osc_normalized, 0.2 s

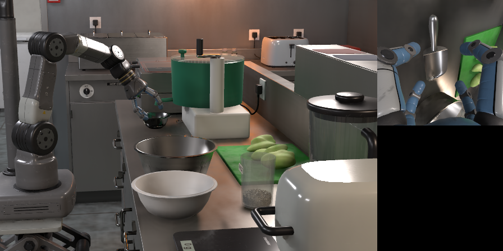R 400 206 1017, 59 -8 -80, 53 -71 46, 73, tips 0 -43 123, 43 0 123, 0 43 123, -43 0 123. Camera 212 -1912 1456, 14 96 -23, 99 -15 0

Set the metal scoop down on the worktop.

[-0.047, -0.019, 0.141, 0.000, 0.000, 0.000, -0.15, 0.000, 0.000, 0.000, 0.000, 0.000, 0.000, 0.000, 0.000, 0.000, 0.000, 0.000, 0.000]
